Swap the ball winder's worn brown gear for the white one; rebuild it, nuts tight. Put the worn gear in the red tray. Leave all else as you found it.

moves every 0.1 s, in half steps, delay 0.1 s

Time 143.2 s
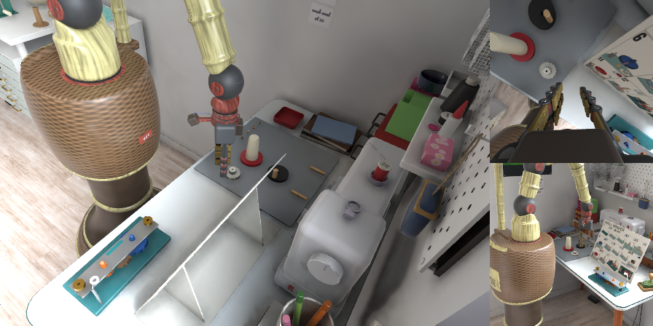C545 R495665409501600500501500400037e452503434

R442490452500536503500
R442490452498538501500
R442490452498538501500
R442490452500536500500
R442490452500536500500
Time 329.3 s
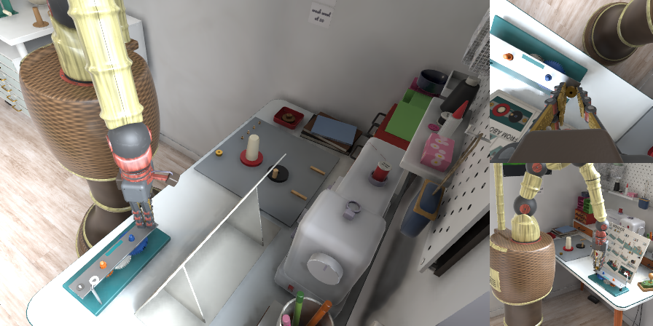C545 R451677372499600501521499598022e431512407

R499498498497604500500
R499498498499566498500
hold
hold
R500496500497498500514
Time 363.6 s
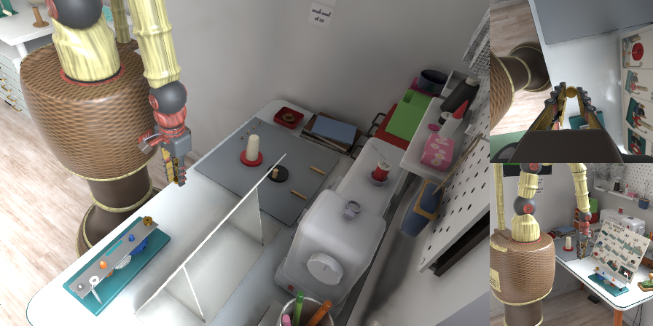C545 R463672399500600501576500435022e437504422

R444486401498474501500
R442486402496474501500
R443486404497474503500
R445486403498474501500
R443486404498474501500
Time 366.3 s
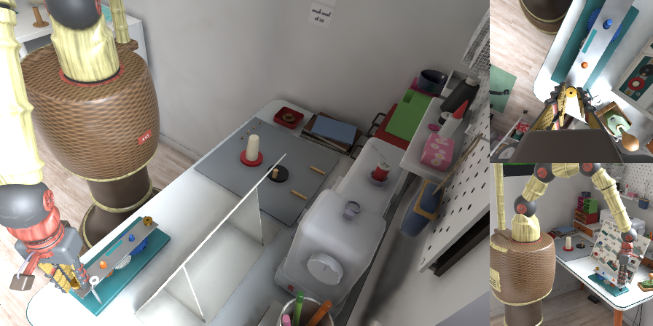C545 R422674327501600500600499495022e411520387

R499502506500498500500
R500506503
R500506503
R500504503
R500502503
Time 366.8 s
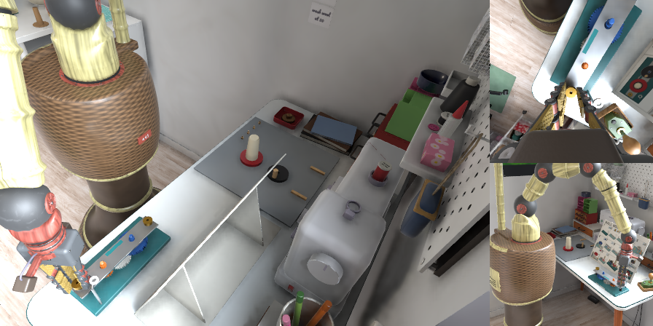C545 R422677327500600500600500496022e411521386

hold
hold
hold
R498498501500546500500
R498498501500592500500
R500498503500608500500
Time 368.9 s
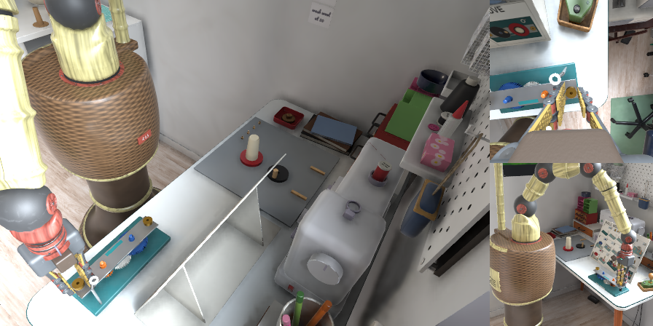C545 R423677327500600500453500412030e411521386

R500496503500392500500
R498496501500392500500
R498496501499392498500
R500496503499392498500
R498496504498392501500
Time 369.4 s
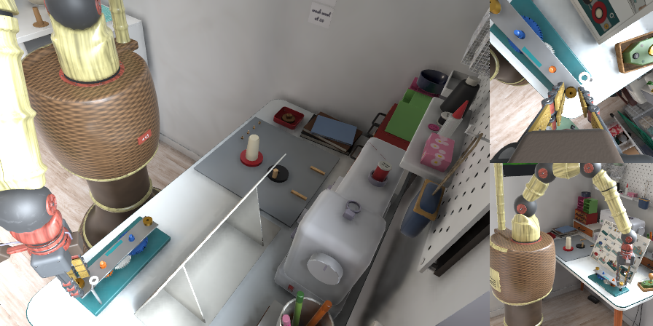C545 R422677327501600500551500414030e411521385

R500496503498392501487
R500496503500392500500
R500496503500406500500
R498496501500482500500
R500496503499564498500
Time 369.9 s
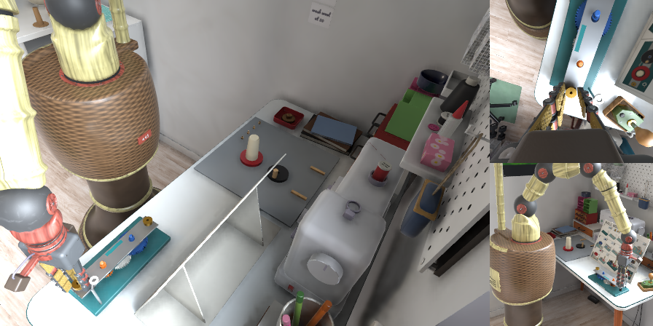C545 R422677327500600500599500486023e411521386

R500496503499602498500
R500496503500608500500
R500496503500608500500
R500496503502608499500
R500496503502608499500
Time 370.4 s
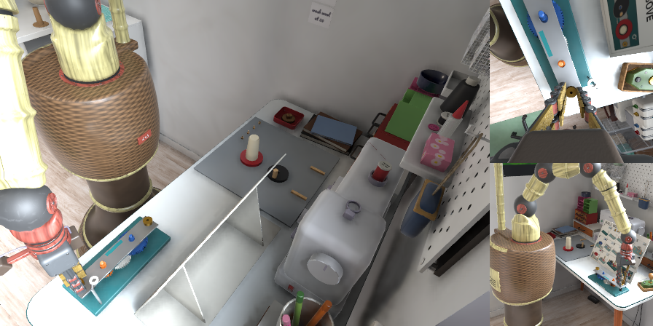C545 R422677327500600500547500412022e411521386

R500496503500610500500
R501496502500610500500
R501496502502608499500
R501496502500608497500
R501496502499602498500
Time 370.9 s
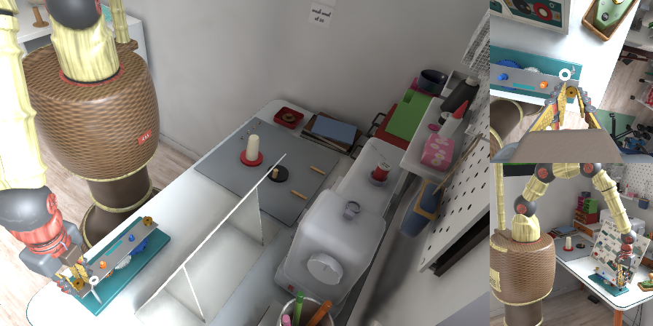C545 R422677327500600500449500414022e411521386

R501496502500564500500
hold
hold
R501496502499500498500
hold
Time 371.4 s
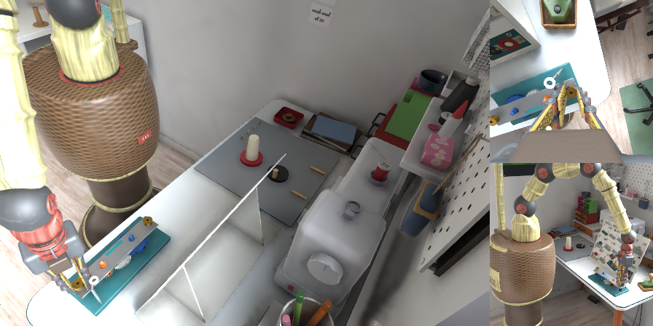C545 R422677327500600500421500439022e411521386

hold
R501496502500498500514
R501496502500490500508
R501496502499454498500
R501496502499414498500
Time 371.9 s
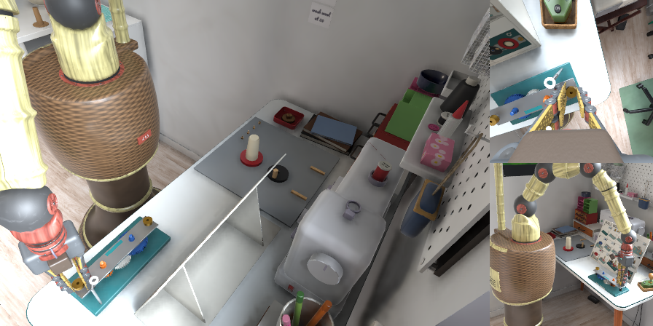C545 R422677327500600500425500434022e411521386

R501496502500394500500
R500496503500390500500
R498496501500390500500
R497496503499392498500
R498496504499392498500
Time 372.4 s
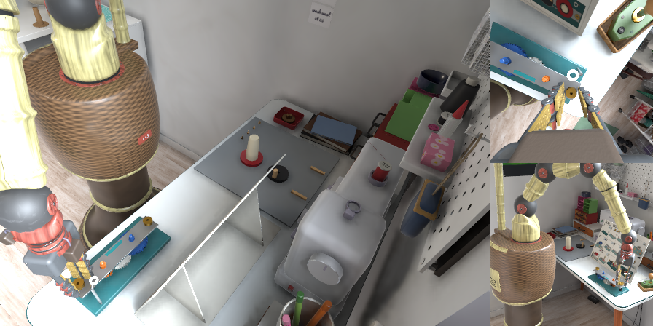C545 R423677327500600500513500401030e411521385

R500496503498392501500
R500496503498392501500
R500498503500392500487
R500498503500392500500
R498496501500406500500
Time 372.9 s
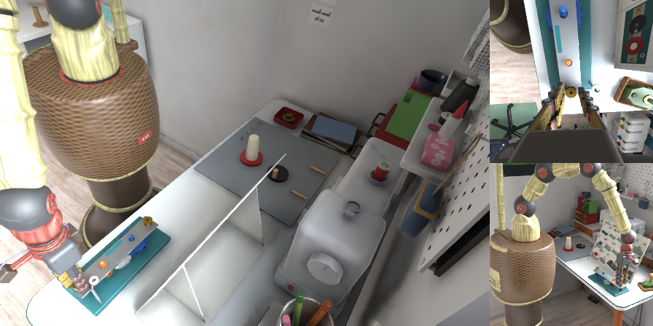C545 R422677327500600500591500459030e411522385

R498496501500482500500
R500496503500564500500
R500496503500600500500
R500496503499608498500
R500496503500610500500
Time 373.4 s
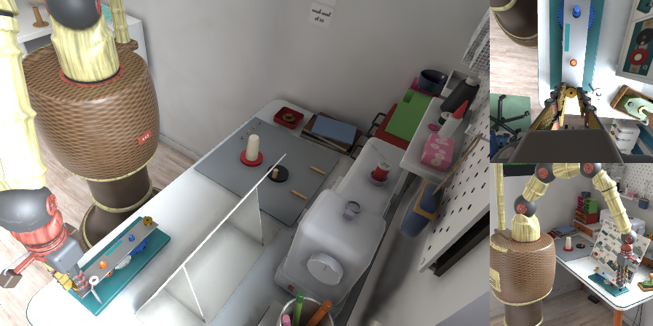C545 R422677327500600501578500438023e411521386

R500496503500608500500
R500496503500608500500
R500496503500608500500
R500496503500608500500
R500496503502610499500
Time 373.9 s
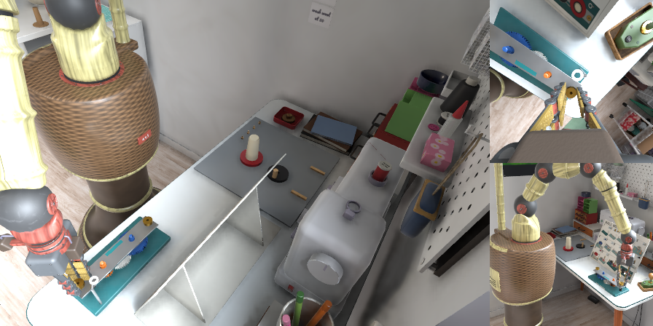C545 R422677327500600500488500401022e411522386

R500496503502610499500
R500496503500600500515
R500496503500562500508
R500496503500514497500
R500496503499458498500
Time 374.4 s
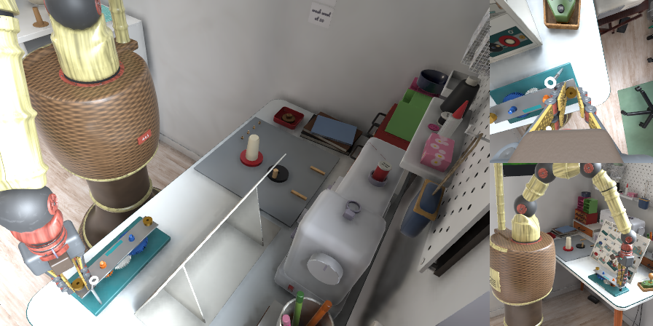C545 R422677327500600500421500438025e411522385

R500496503500414500500
R500496503500396500500
R498496501500392500500
R498496501498392501500
R500496503498392501500
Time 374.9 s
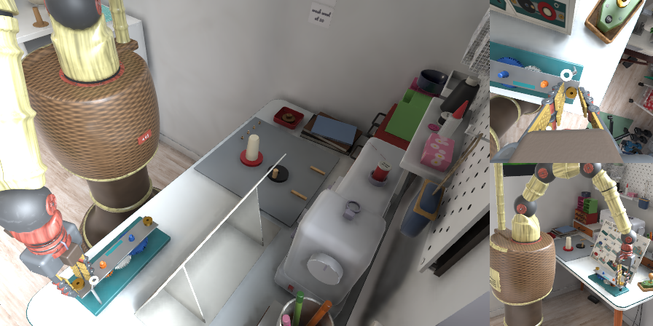C545 R422677327500600501492501400030e411522385

R500496503500390500500
R500496503500390500500
R500496503499392498500
R500496503499392498487
R498496501500392500500
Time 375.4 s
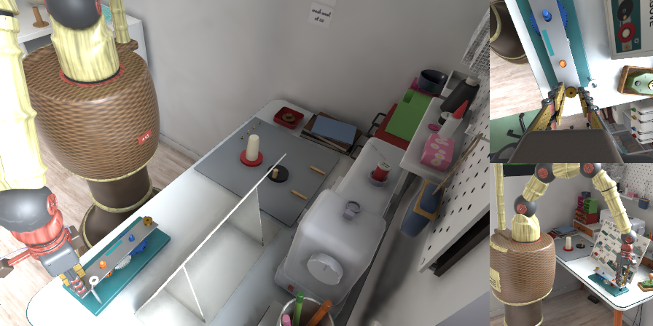C545 R423677327501600500581500442030e411521386

R498496501498406501500
R500496503500482500500
R500496503500564500500
R500496503500602500500
R500498503500608500500
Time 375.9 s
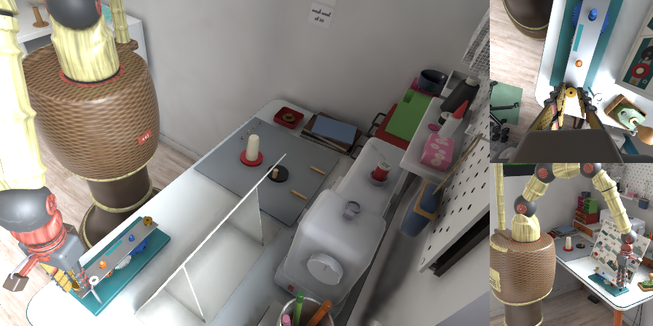C545 R422677327500600500589500455023e411522386

R500496503500608500500
R500496503500610500500
R500496503500610500500
R500496503500608500500
R500496503500608497500
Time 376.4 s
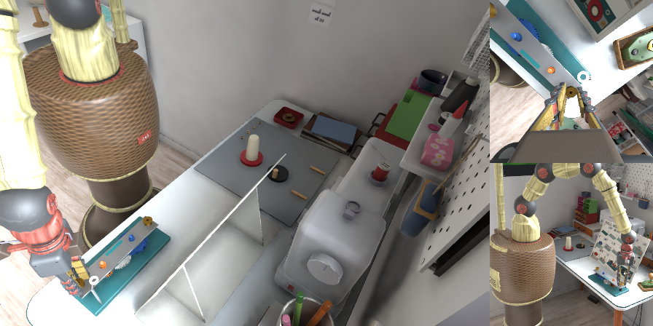C545 R422677327500600500508500400022e411522386

R500496503500608497500
R500496503500608500500
R501496504500602500500
R503496503502564499500
hold
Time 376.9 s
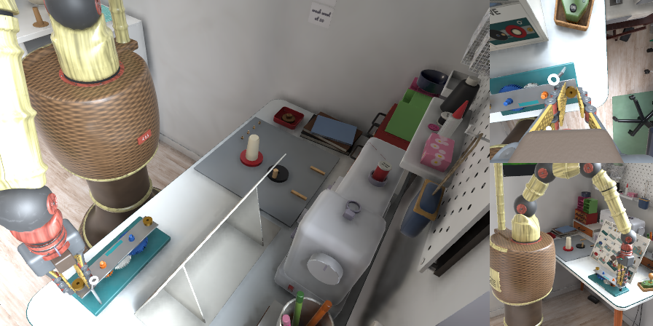C545 R422677327500600500423500436022e411522386

R501496502499504498500
R501496502499500498500
hold
R500496503500500500500
hold
hold
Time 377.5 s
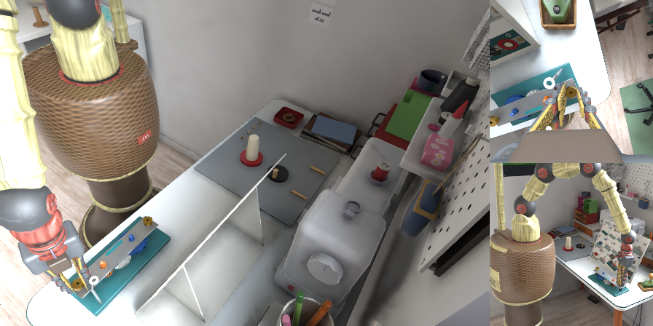C545 R422677327500600500420500440022e411522386

hold
R500496503500500500500
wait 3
R500496503500500500515
R500496503500498500508
R503496503499488498500
R503496503499452498500
R500496503500414500500
R498498501500396500500
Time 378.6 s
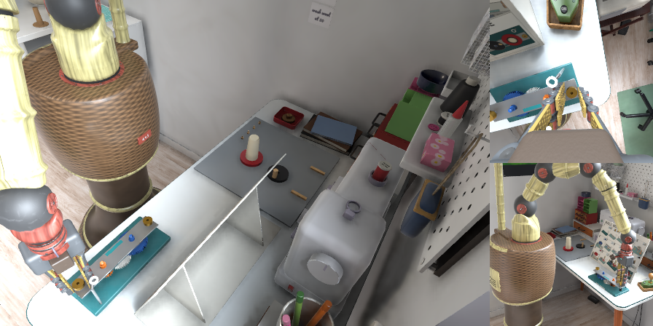C545 R423677327500600500437500422034e411521386

R498498501500392500500
R498496501498392501500
R500494503498392501500
R500496503500392500500
R500496503500392500500
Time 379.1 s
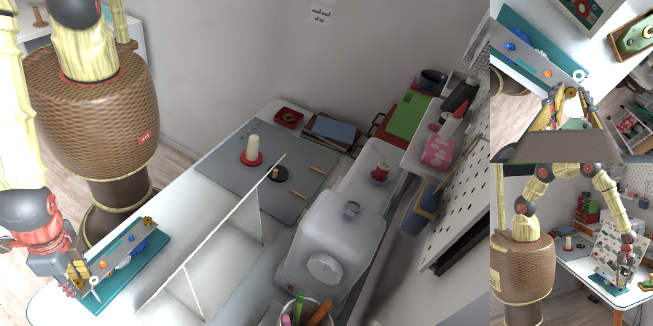C545 R423677327500600500533500406030e411522386

R498496501500392500500
R500496503499392498487
R500496503499392498500
R498496504498406501500
R498496501498482501500
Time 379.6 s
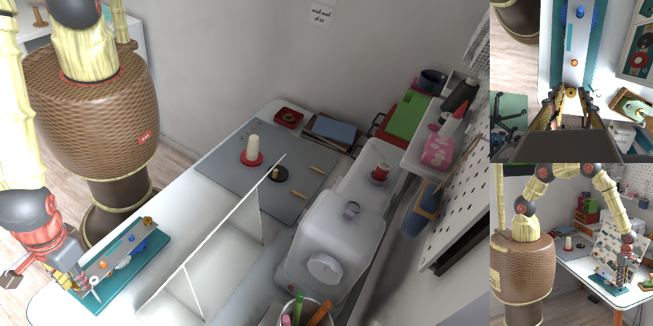C545 R422677327500600500597500477028e411522386

R500498503500564500500
R500498503502602499500
R500498503500608500500
R500498503500608500500
R500498503500610500500
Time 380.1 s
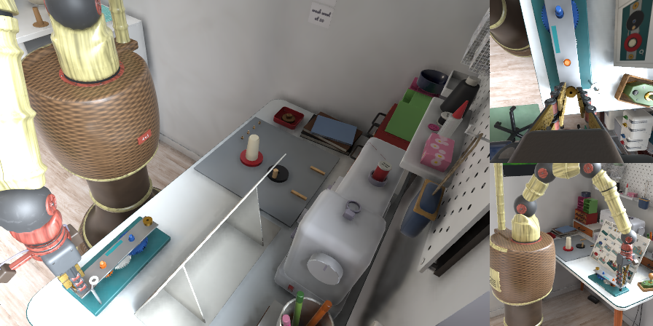C545 R422677327500600500564500423022e411522386

R500498503502610499500
R500498503500608497500
R500498503500608500500
R501498504500608500500
R501498504500608500500
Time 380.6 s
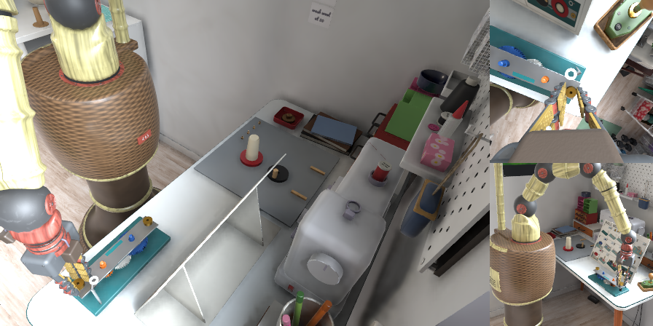C545 R422677327500600500468500405022e411522386

R501498504500602497515
R503496503500564497508
R501496502500514500500
R501496502500456500500
R503496503500414500500
